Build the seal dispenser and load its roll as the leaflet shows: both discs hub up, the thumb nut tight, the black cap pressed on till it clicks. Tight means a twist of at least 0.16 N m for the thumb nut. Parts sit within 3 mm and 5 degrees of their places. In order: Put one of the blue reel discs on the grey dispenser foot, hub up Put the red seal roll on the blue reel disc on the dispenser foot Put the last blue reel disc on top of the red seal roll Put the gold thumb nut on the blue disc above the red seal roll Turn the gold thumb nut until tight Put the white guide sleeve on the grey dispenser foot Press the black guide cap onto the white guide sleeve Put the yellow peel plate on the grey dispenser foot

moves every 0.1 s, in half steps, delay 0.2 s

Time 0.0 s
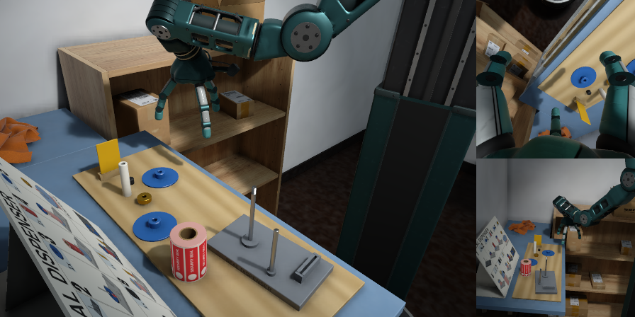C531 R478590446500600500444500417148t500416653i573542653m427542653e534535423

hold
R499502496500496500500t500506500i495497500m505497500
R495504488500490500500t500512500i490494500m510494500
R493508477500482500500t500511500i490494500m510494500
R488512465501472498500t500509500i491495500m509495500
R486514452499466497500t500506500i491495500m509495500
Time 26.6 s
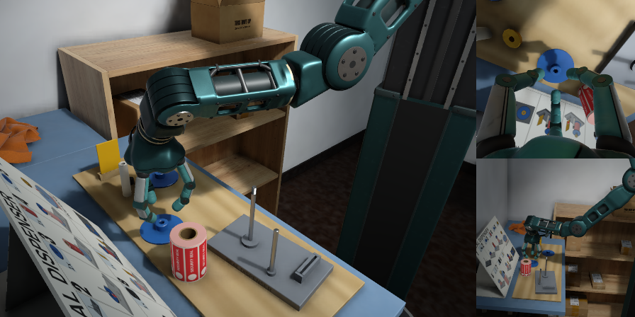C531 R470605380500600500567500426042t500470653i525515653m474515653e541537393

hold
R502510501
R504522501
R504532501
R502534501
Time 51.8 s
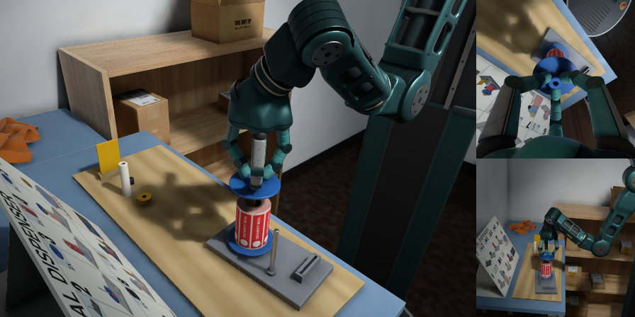C531 R512580370500600500585500447017t500483651i514508651m485509651e571553399

R500514500i487490492m514489491
R500512500i487490492m514489491
Ri487490492m514489491
Ri487490492m514489491
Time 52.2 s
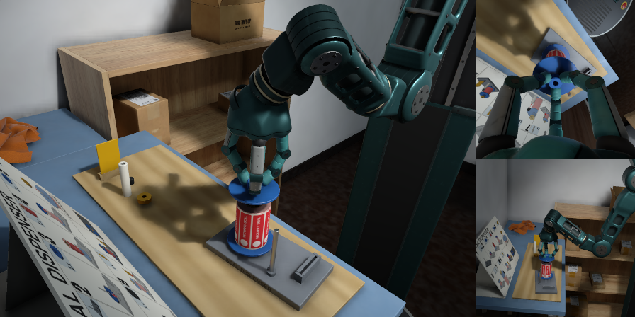C531 R512583370500600500585500447017t500483651i514508651m485509651e572553400

Ri487490492m514489491
Ri487490492m514489491
Ri487489492m514488491
Ri487489492m514488491
R499502502i487489492m514488491
R499514502i487489492m514488491
R500524500i487489492m514488491
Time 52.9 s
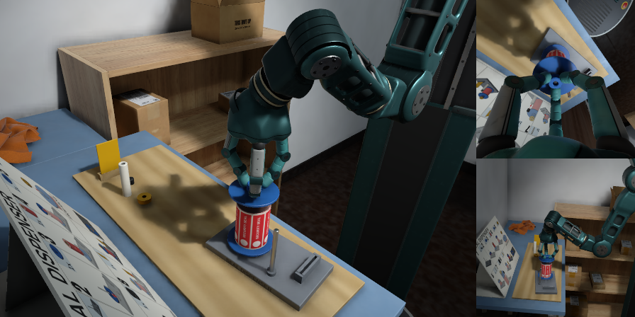C531 R512584370500600500585500447017t500483651i514508651m485509651e573554400

R500526500i487489492m514488491
R499522502t500509496i490492494m510491494
R501512503t500503499i497497498m504497498
Rt500499500i501500500m499500500
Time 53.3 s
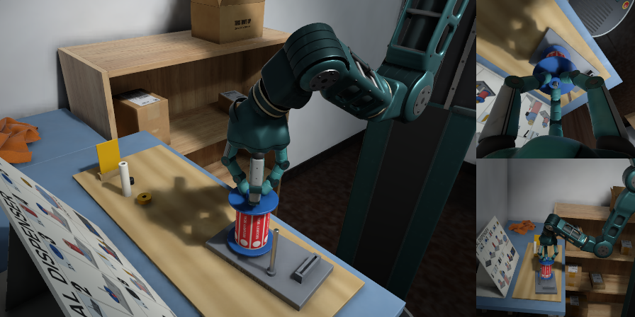C531 R512589370500600500585500447018t500483651i514508651m485509651e574554401

hold
R500502500t500498500i501501500m499501500
Rt500498500i502501500m499501500
Rt500495500i505503500m496502500
Rt500493501i505503501m494503501
Rt500492501i505503501m493504501
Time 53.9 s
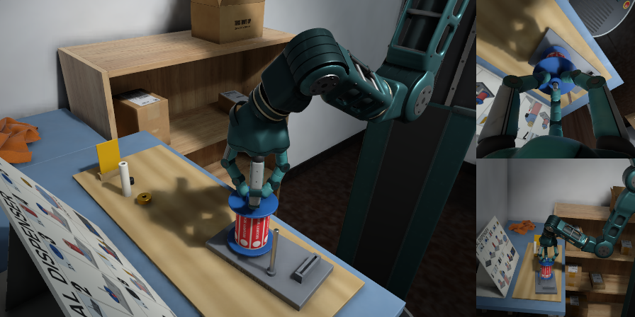C531 R512589370500600500585500447022t500481651i516509651m483510651e574554401

R500496500t500493502i504502502m494504502
R500482500t500494502i504502502m494503502
R497464497t500498501i502501501m498501501
R494448498500502500500t500502500m501499500
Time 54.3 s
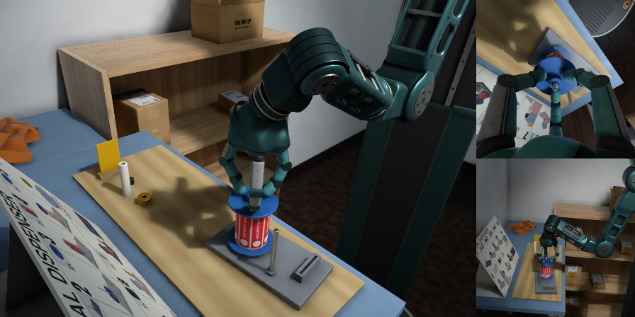C531 R512589371500600500585500447038t500472652i522513652m476514652e574554401

R486444504500508500500
R469456520500514500500m502499499
R447472529500520500500t500497500i503502500m498501500
R426484542501526498500t500495500i504503500m496502500
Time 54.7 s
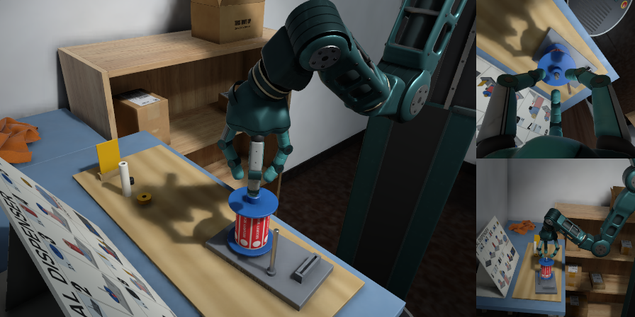C531 R511580371500600500584500445039t500472653i523513653m476514653e570553399

R412490548500530500500
R404498552500532500500
R402502551502532501500
R404502552502532501500
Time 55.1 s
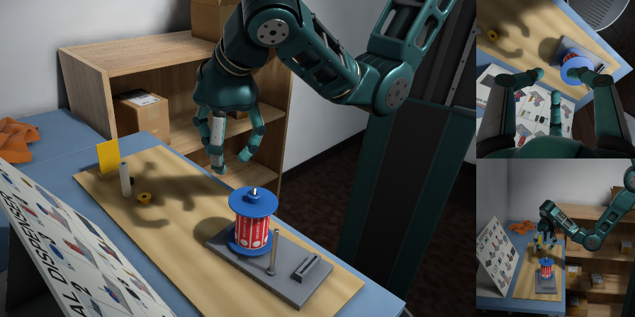C531 R497575378500600500573499431046t500468653i527515653m473516653e559549397

R406504552501532503500
R406508552499532502500
R409514551499532502500
R416520547501530503500
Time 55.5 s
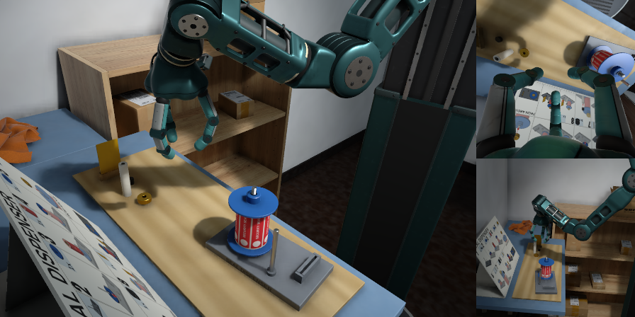C531 R474576391501600500553500415047t500468653i527516653m472516653e540538398

R432526537501526503500
R455526524499520502500
R477524512499512502500
R493514502
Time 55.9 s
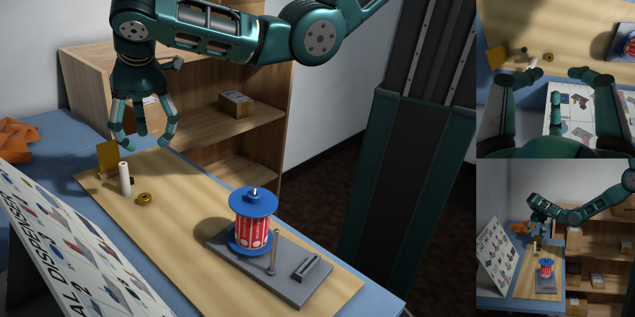C531 R458581400501600500534500406047t500468653i527516653m472516653e527526400

hold
R501500498
hold
R500502500
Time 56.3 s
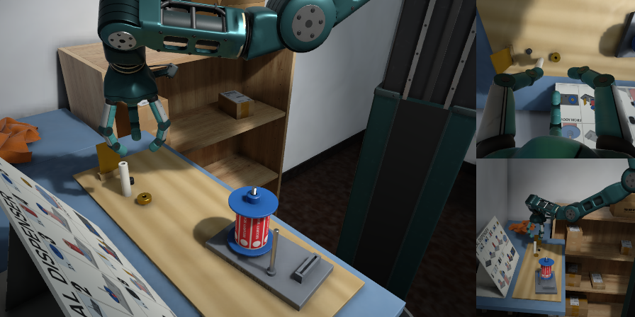C531 R457583400500600500531500405047t500468653i527516653m472516653e526525400

R500512500e500510500
R500528500e500526500
R500544500e498538499
R500552500e498542499
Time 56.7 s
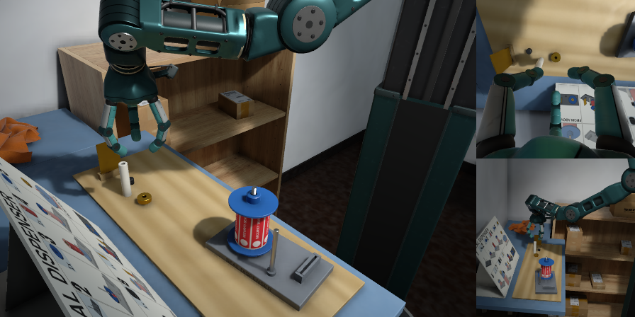C531 R456584400500600500531500405047t500468653i527516653m472516653e526525400

R500548500e500542500
R500542500e500542500
R500538500e500542500
R500540500e498542499
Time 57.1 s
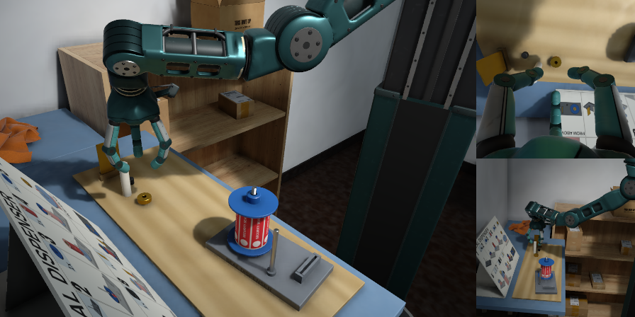C531 R456595400500600500531500405047t500468653i527516653m472516653e526536400

R501542498e500542500
R501536498e500542500
R500524500e500538500
hold
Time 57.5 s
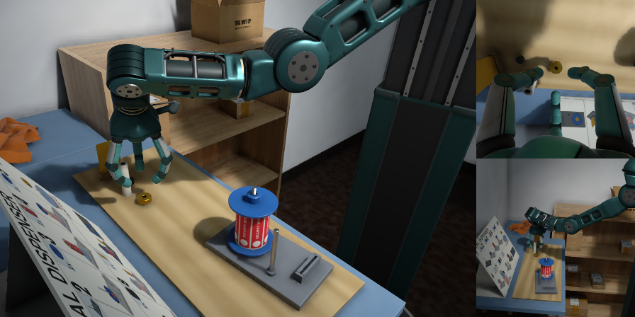C531 R457604400500600500531500405047t500468653i527516653m472516653e526544400

hold
R500498500500502500500
hold
hold
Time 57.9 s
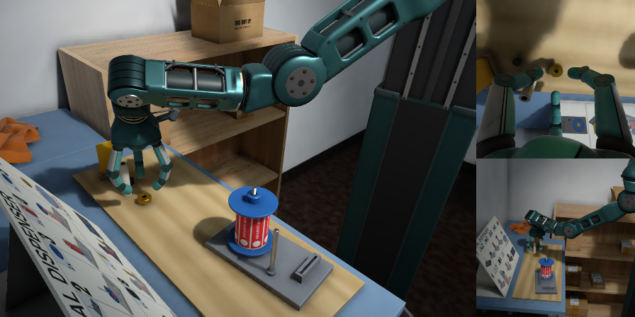C531 R456606400500600500531500405047t500468653i527516653m472516653e526547400

R501510498
R501520496
R503532499
R503536499
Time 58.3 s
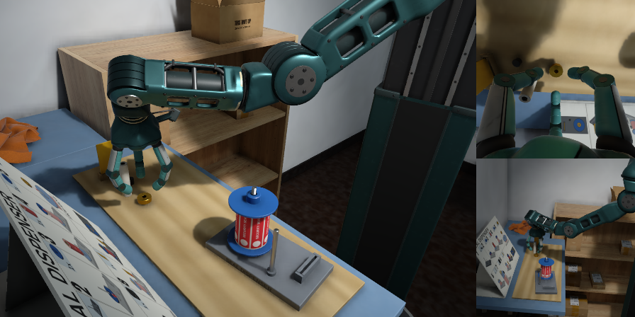C531 R457607400500600500530500405047t500468653i527516653m472516653e526547399

R502534501
R500528500t500504500i497498500m503498500
R500518500t500509500i492495500m508496500
R500510500t500513500i489494500m511494500
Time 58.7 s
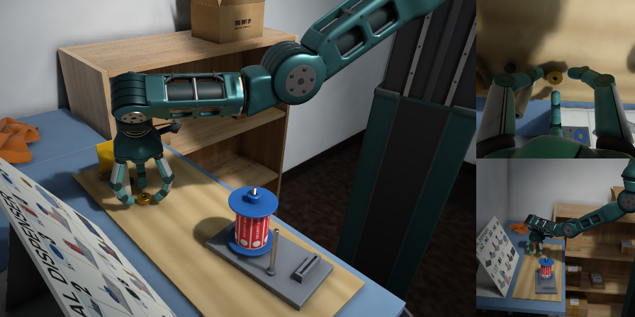C531 R457614400500600500530500405047t500468653i527516653m472516653e525546399

Rt500503499i496498499m503498499
Rt500507497i491495496m509495496
Rt500511495i486492492m513493493
Rt500514494i482490491m517490492
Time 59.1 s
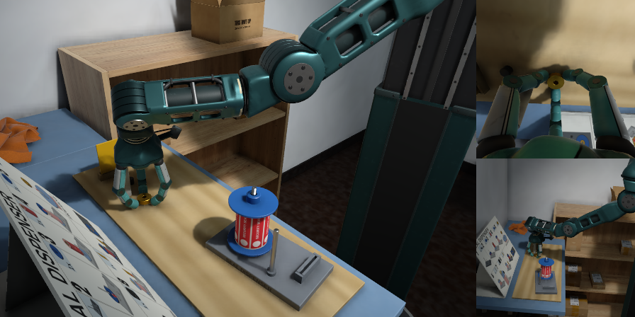C531 R457616400500600500530500405029t500478653i520511653m480511653e525546399

Rm515491492
Ri484491492
hold
hold
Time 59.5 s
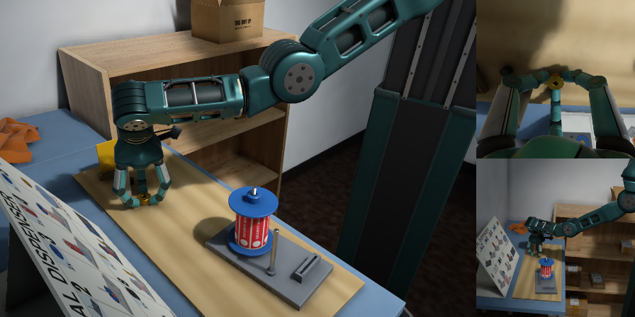C531 R457616400500600500530500405024t500479652i517510651m482510651e525546399

R500496500
R500486500e500486500
R500470500e500468500
R500454500e502458501
R502444501e504460501
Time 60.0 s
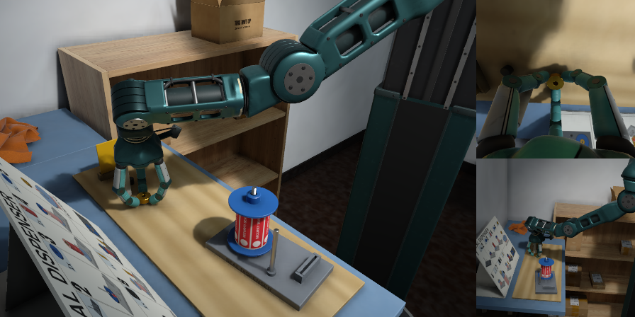C531 R457614400500600500530500405024t500479652i517510651m482510651e525543399

R502448501e502460501
R500454500e502458501
R500458500e500458500
R500458500e500458500
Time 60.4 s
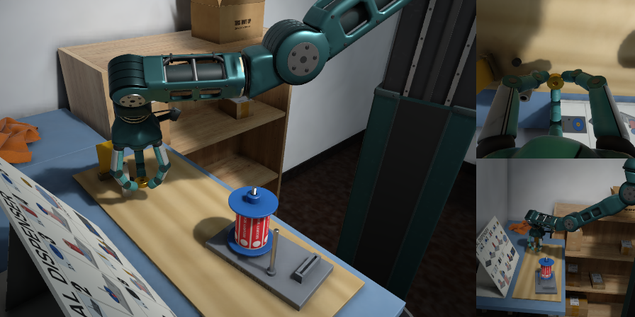C531 R457604400500600500530500405024t500479652i517510651m482510651e526537399

R500460500e500458500
R500460500e500458500
R500462500e500458500
R501470498e498456499
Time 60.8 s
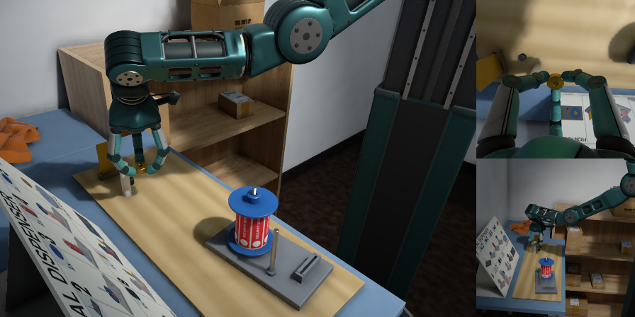C531 R457595400500600500530500405024t500479652i517510651m482510651e525526399

R501484498e498468499
hold
hold
hold
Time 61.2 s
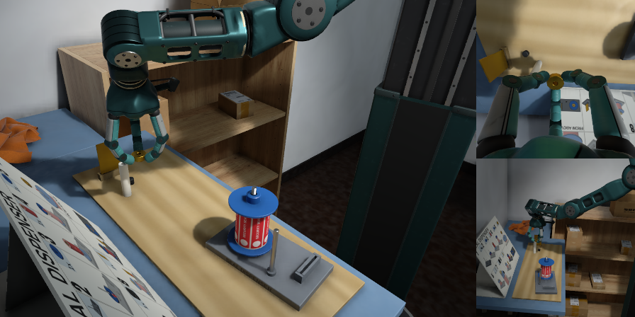C531 R457590400500600500530500405024t500479652i517510651m482510651e525520399

hold
R503488499500494500500
R508476496500488500500
R523464488500478500500
